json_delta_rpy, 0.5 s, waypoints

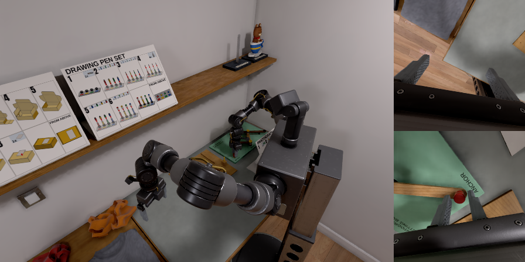R 414 -379 57, 0 0 -100, -73 69 0, 32. L 447 448 430, 0 0 -100, 0 -100 0, 110. Base. Camera 7 826 1201, 42 -69 -59, -87 -49 -4

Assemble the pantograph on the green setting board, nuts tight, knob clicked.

{"right": {"position": {"x": 1.4, "y": 2.9, "z": 23.0}, "grip": 0.32}, "left": {"position": {"x": 0.0, "y": 0.0, "z": 0.1}, "rotation": {"roll": 0.0, "pitch": -0.1, "yaw": 0.0}}, "base": {"forward": -0.1, "left": 0.0, "turn_left": 0.0}}
